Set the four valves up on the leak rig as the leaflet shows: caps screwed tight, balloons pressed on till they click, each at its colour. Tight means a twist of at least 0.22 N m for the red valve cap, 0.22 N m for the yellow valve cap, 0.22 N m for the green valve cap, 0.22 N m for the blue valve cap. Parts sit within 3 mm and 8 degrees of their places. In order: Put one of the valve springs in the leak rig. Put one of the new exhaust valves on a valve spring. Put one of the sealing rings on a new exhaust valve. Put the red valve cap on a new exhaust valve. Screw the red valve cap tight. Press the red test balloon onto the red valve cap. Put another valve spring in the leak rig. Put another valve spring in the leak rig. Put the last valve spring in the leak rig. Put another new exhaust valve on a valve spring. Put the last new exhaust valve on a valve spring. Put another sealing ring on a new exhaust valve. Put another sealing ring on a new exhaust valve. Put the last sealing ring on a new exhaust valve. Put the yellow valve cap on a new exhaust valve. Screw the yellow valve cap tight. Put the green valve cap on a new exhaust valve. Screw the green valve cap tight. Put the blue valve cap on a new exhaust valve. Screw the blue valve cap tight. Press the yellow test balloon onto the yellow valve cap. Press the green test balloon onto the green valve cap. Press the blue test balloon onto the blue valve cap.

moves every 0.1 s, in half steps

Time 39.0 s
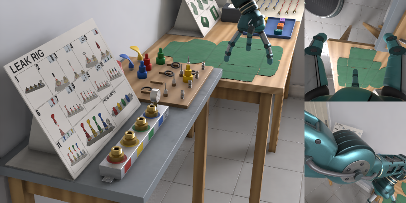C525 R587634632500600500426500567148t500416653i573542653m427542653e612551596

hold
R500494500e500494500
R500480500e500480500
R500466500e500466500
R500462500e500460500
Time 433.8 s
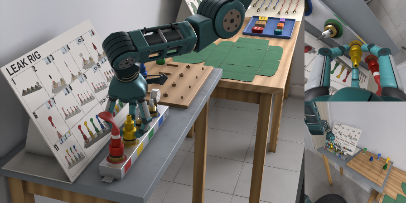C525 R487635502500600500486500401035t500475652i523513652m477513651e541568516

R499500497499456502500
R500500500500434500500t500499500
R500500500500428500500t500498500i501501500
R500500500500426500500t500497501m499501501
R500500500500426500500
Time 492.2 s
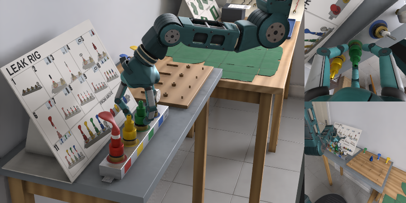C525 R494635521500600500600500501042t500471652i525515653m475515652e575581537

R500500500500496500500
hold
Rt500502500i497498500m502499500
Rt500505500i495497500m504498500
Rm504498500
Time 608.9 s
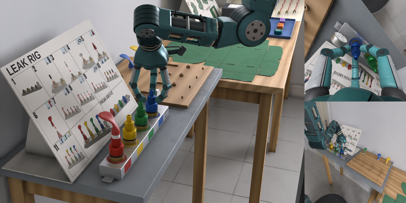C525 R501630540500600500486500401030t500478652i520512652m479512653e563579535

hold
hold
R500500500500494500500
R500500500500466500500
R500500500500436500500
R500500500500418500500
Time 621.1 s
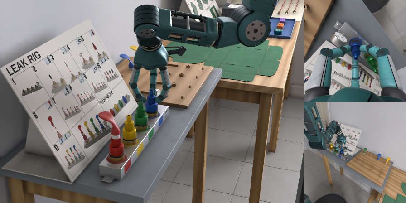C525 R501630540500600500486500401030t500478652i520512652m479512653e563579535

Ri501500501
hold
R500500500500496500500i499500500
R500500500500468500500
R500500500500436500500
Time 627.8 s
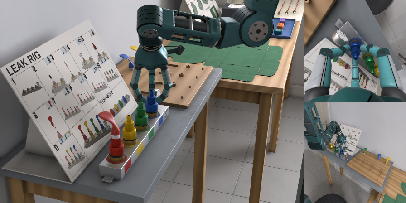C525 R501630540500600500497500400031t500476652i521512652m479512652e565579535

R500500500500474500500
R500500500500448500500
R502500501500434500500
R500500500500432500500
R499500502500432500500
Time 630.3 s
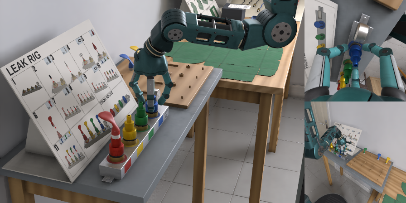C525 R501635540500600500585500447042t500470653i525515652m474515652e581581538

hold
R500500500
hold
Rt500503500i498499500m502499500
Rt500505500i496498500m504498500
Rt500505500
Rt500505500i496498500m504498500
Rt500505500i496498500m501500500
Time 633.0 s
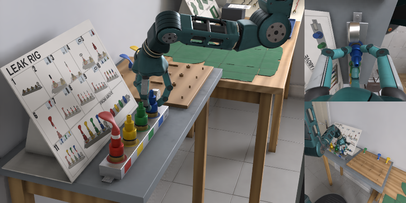C525 R500635540501600500567499426025t500481651i519511651m481511651e577581537

hold
Rt500521489i470484481m529485482
Rt500507497i489494495m511494495
Rt500499500i500500501m500500501
Rt500499500i501500500m499500500
Rt500499500i501501500m499501500
Rt500499499i502501499m499501499
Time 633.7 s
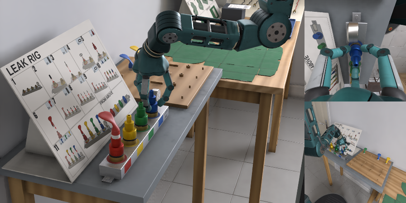C525 R501635540500600500566500425031t500478652i521512652m478512652e577581537

Rt500496500i504502500m497502500
Rt500494500i504502500m496502500
Rt500494501m495503500
Rm498501500
hold
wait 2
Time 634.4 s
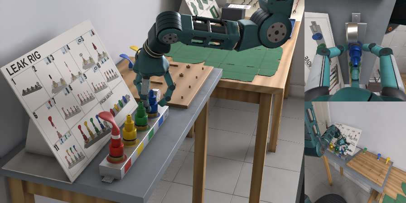C525 R501635540500600500565500424042t500471652i525514652m474515652e577581537

hold
R500496500
R500486500
R500474500
R500460500
R498450499
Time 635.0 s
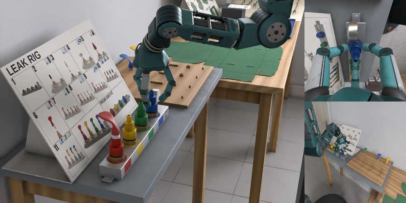C525 R501630540500600500565500424042t500471652i525515652m474515652e577581537

R500446500
R500446500
R500456500
R500470500
R500486500
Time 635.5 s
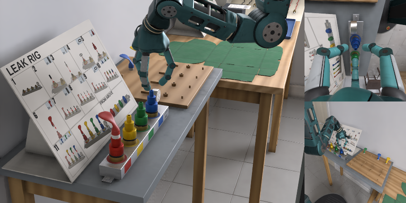C525 R501618540500600500565500424042t500471652i525515652m474515652e574581537

R500494500
hold
hold
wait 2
R500502500
hold
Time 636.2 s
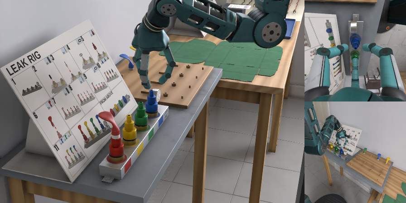C525 R501618540500600500565500424042t500471652i525515652m474515652e574581537

hold
hold
R501498518500502500500t500496500i504502500m497502500
R506496539500506500500
R509494562500508500500
R512494578500510500500
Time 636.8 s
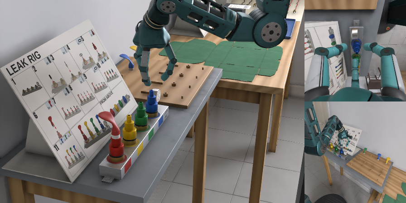C525 R501617547500600500563499422049t500467652i528516652m472516652e575581538

R506492593500514500500
R499494603502518501500
R495494608502518501500
R494494610502518501500
R496492611502518501500
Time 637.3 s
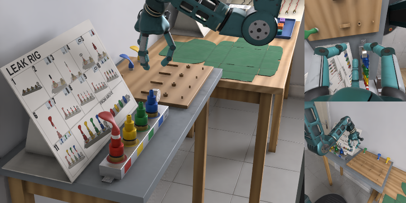C525 R501616573500600499551499414050t500467652i529517652m471517652e570580541

R496492611502518501500
R496494611500518500500
R496494611503518499500
R492494609503518499500
R491494608502518501500
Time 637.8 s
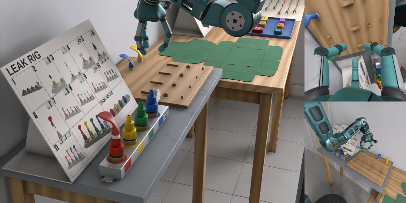C525 R500614601500600499537499407050t500467652i529517652m471517652e559577552

R489494608502518501500
R489496606502518501500
R489496606502518501500
R489496606502518501500
R489496606502520501500
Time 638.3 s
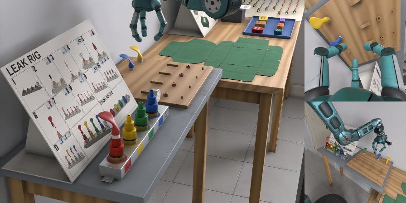C525 R497613629500600499521499402050t500467652i529517652m471517652e549568568

R490496604502518501500
R490496595502516501500
R488496582502512501500
R487498568503510499500
R487498558503506499500
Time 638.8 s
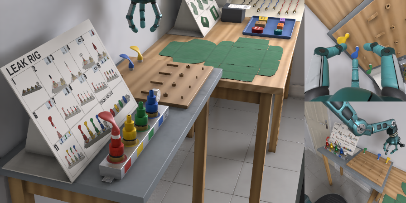C525 R494612652500600499509499400050t500467652i529517652m471517652e540553585

R489498543502504501500
R494498530
R496498516502502501500
hold
hold
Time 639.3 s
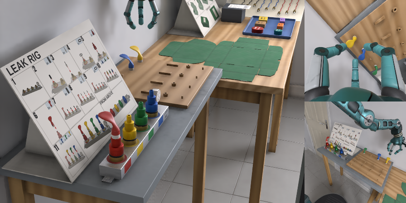C525 R493612659500600500506500400050t500467652i529517652m471517652e536545591

hold
hold
R501502498
R500510500e500508500
R500522500e499522502
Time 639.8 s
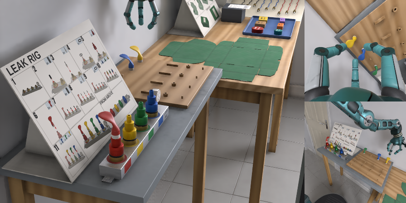C525 R492613658500600500506500400050t500467652i529517652m471517652e536546591

R500536500e499536502
R500550500e499540502
R500554500e498538504
R500548500e499538502
R500538500e500540500
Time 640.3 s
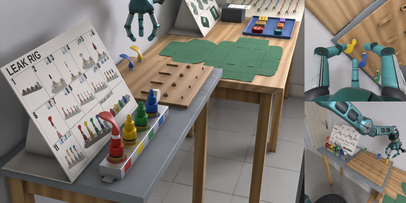C525 R493623658500600500506500400050t500467652i529517652m471517652e536555591

R500536500e500540500
R500538500e499540502
R500540500e500540500
R500538500e500542500
R500538500e500542500
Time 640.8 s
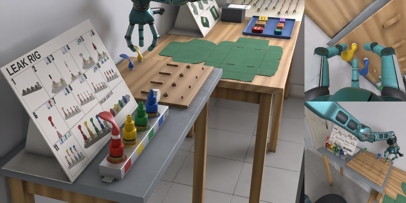C525 R493634658500600500506500400050t500467652i529517652m471517652e536565591

R500536500e500542500
R500530500e501544498
Re501530498
hold
hold
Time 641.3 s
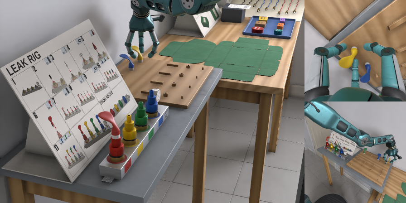C525 R492640659500600500506500400050t500467652i529517652m471517652e536573591

hold
hold
R500502500t500502500i499499500m501499500
R498504499t500507500i494497500m506497500
R496506500t500502500i499499500m501500500
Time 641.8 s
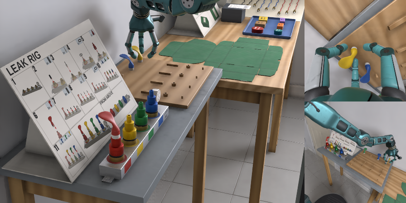C525 R492640658500600500506500400047t500469652i528516652m472516652e536573591

R496508500t500508497i489494496m511494496
R495508502t500502500i499500500m501499500
R495508502t500503501i498499501m503499501
R497508501t500501501i500500502m500500502
R500510500t500503501i498499501m502499501
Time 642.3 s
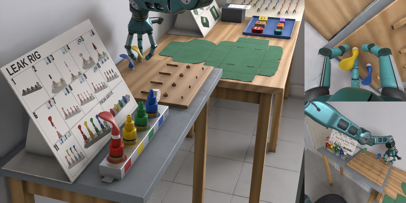C525 R491643659500600500506500400035t500475652i523513652m478513652e535570592

R500508500t500506498i493496497m507496497
R500506500t500517493i480488490m521488489
Rt500502499i497498499m503498499
Rt500506498i492495497m509495496
Rt500491504i509505505m493504504
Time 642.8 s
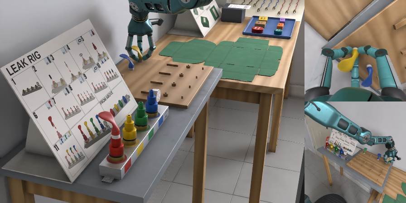C525 R491644659500600500506500400017t500483650i514508649m485509650e534569593

R502500501i510506505m493504504
Rt500495503i506504504m496503503
Rt500504499i496498498m504498498
Rt500509497i488493495m511494495
Rt500504500i496497500m505497500
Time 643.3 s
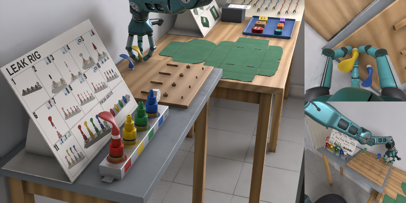C525 R491644659500600500506500400021t500482651i516509651m483510651e534570593

Rt500502501i499499502m498501501
Rt500501502i504503502
Rt500504500
Rt500505500
Rt500505500
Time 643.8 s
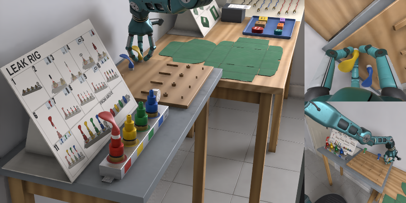C525 R491644659500600500506500400020t500487652i517510652m481511652e534569593

Rt500501500
Rt500502498i495497498m504497498
Rt500503498m506497498
Rt500502498m504498498
Rt500504499i497498499m504498499
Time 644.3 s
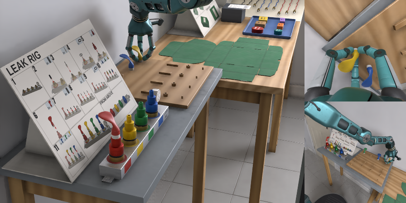C525 R491644659500600500506500400016t500487652i513508651m483510652e534569593

Rt500505498i497498499m505497498
Rt500506497i496497498m506496497
Rt500507496i495497497m508495496
Ri495497497
Rt500506497
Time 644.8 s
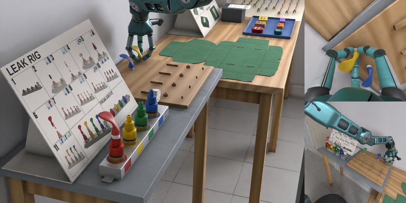C525 R491644659500600500506500400014t500488652i512507650m483510651e534569593

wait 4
R501496498
R501484498e499484502
R501470498e499464502
R500452500t500507497i495496498m508494496e499450502
R501444498t500506497i496497498m508494496e501456498
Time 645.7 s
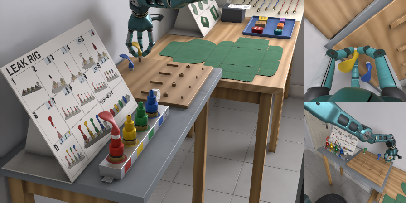C525 R491640659500600500506500400014t500488652i512507650m483510651e534564593

R500438500i496497498m508494496e503458497
R500444500i496497497m508494496e503458499
R500454500i496496497m508494496e500454500
R500454500i496496497m508494496e499452502
R500452500i496497498m508494496e499452502
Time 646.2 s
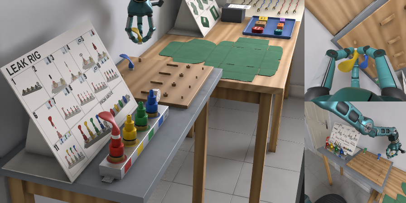C525 R491626659500600500506500400014t500488651i512507650m483510652e535553592

R500452500i496497498m508494496e499452502
R501460498i496497498m508494496e499450502
R500470500i496496498m507494496e496448505
Ri496496498m507494496
R500496500i496496498m507493496
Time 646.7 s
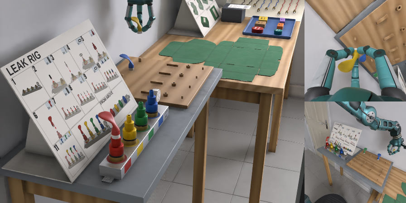C525 R491616659500600500506500400014t500488651i512507650m483510651e534541593

Ri496496498m507493497
Rt500505498i496496498m507493497
Ri496496498m507493496
R501498498t500507497i494495497m509492495
R506500485t500513493i487491492m516488490
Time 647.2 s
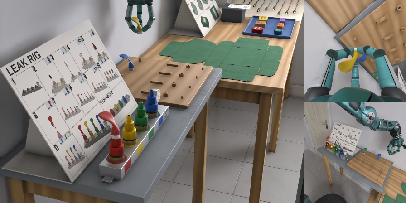C525 R491616659500600500506500400014t500488652i512507650m483510652e534542593

R513502468500498500500t500516491i483489489m520486487
R521502448498496499500t500517490i482488487m522485485
R526500435500494500500t500519489i480487485m526483482
R528500421500494500500t500521487i478486483m528481479
R528502410500492500500t500522486i477485482m530480477
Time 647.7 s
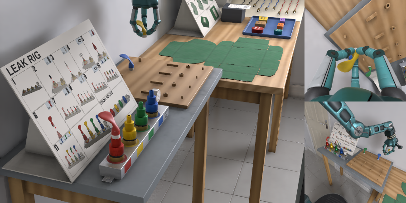C525 R497616646500600501510501400011t500490651i510506649m483510652e543560579

R521502401498488499500i477486482m530480477
R517502395498486499500i477486483m530480477
R514500391498486499500i478486483m530480477
R515502389498486499500i478486483m530480477
R515500389498486499500t499521487i478486483m530480477
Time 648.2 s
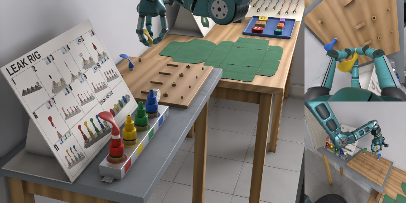C525 R502616619500600500521501402010t500490651i510506649m483510652e555574560

R513500389498486499500i478486483m530479477
R511498388498488499500m530479476
R506500388498488499500m530479476
R498500389m530479476
R487502389498496499500m530479476
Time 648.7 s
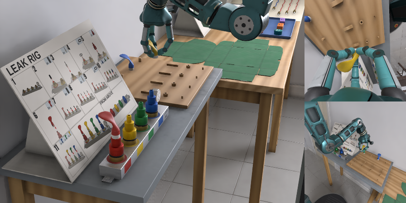C525 R504616590500600500531500405010t500490651i510506649m483510652e566579546

R480502388m530479476
R480504390498498499500t499521486m530479476
R482502391t499521487m530479476
R482502391498498499500t499521487m530479476
R482502391498498499500t499520487m530479476
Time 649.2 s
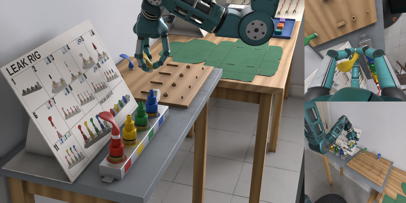C525 R500616562500600500532500405010t500490651i510506649m483510652e568580539

R480502390498496499500t499520487i478487484m530478476
R480500388t499520487m530478476
R482500389t499521487m530478476
R482500391500498500500t499521487m530478475
R482502391t499520487i478488484m530478475
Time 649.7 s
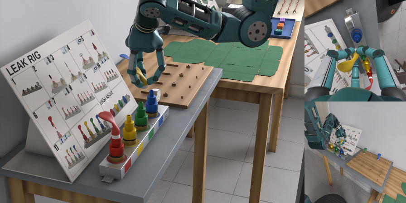C525 R496617534500600501534501406010t500490651i510506649m483510652e563579533

R480502390497498501500t499520487m530478475
R479502392t499521487m530478476
R477502409498502499500t499521487i478488485m530478476
R473504429498506499500t499519488i480489487m528479478
R471506443498508499500t499519488i480489486m528479477
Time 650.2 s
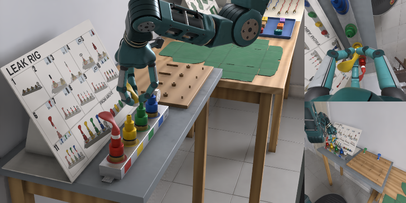C525 R490617509500600501533501406010t500490651i510506649m483510651e553575523

R473508450498510499500t499515491i485492491m524481482
R483508467500512500500t499513492i487493492m523482483
R493506486499512502500t499514492i487494492m523482483
R500504500499508502500t499514492i487493492m523482483
R501502503t499514492i487493492m523481483
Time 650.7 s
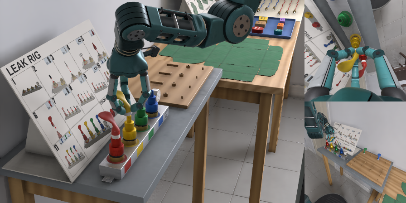C525 R486619502500600500525500403011t500490651i510506649m483510651e547571518

Rt499514492i487493492m523481483
Rt499514492i487494492m523481482
Rt499514492i487494492m523481482
R500500500500502500500t499514492i487494492m523481482
R502500501500504500500t499514492i487494493m523481483
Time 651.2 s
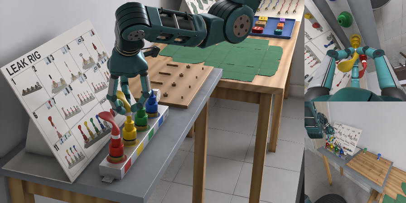C525 R487619502500600500524500403011t500490651i510506649m483510651e547571518

R501502503500506500500t498514492i487494493m523481483
R503504503500508500500t498514492i487494493m523481483
R501504503498508499500t498514492i487494492m523481482
Rt498514492i487494492m523481482
R500500500500502500500t498514492i487494492m523481482
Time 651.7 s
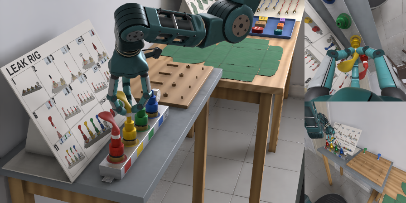C525 R487620503500600499519499402011t500490651i510506649m483510651e547571518

Rt498514492i487494493m523481482
Rt498514492i487494493m523481482
Rt498514492i487494493m523481482
Rt498514492i487494493m523481482
R499502502t498514492i487494493m523481482
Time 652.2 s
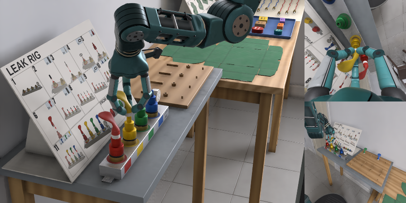C525 R487620503500600500518500402011t500490651i511506650m483510651e547571518

R499504502t498514492i487494493m523481482
R500506500t498514492i487494493m523480482
R500508500t498514492i487494493m523480482
R500510500t498514492i487494493m523480482
R500510500t498514492i488494493m523480481
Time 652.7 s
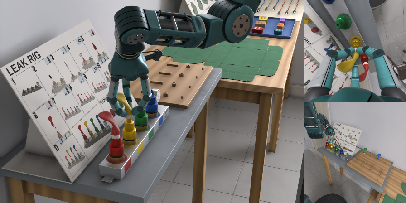C525 R487622503500600500518500402011t500490651i511506650m484510651e547571518

R500508500t498517491i484493491m526479479
R500506500t498514492i488494493m523480481
R498504499t498514492i488494493m523480481
Rt498514492i488494493m523480481
Rt498514492i488494493m523480481
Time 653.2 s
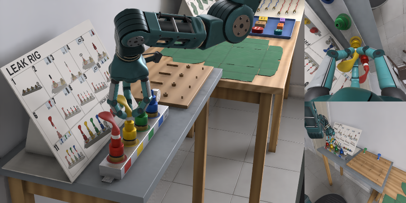C525 R487623503500600500518500402011t500490651i511506650m484509651e547571518

Rt498517490i485493491m526479479
Rt498514492i488494493m523480481
R498502499t498514492i488495493m523480481
Rt498517490i485493491m526479478
R500506500t498519488i482491488m528477475
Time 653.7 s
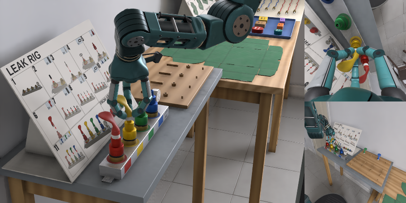C525 R487623503500600500518500402011t500490651i511506650m484509651e547571518

R500508500t498521486i479489486m531476472
R498508499t498521486i479490486m530477473
R498506499t498516491i485493492m524479481
R498508499t498516491i486493492m524480481
R498510499t498518489i483492489m526478478
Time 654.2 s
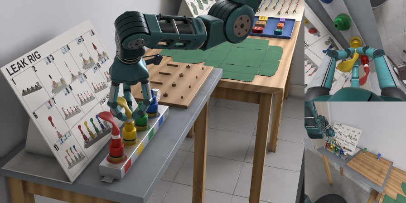C525 R487625503500600500518500402011t500490651i511506650m484509651e547571518

R498510499t498521487i480490487m531476472
R498508499t498521487i480490487m531476472
R498508499t498521487i480490487m529477475
R498508499t498521487i480490487m529477475
Rt498521487i480490487m529477475
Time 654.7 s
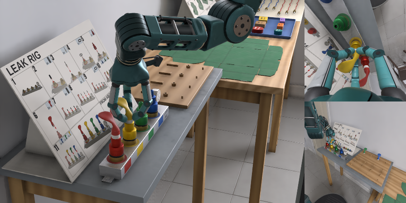C525 R487625503499600500518500402010t500490651i511506649m484509651e547571519

Rt498521487i480490487m529477475
Rt498521487i480490487m529477475
Rt498521487i480490487m529477475
Rt498521487i480490487m529477475
Rt498521487i480490487m529477475
R498504499t498521487i480490487m529477475
R498502499t498521487i480490487m529477475
R498500499t498521487i480490487m529477475
R498498499t498521487i480490487m529477475
R498496499t498521487i480490487m529477475
R498494499t498521487i480490487m529477475
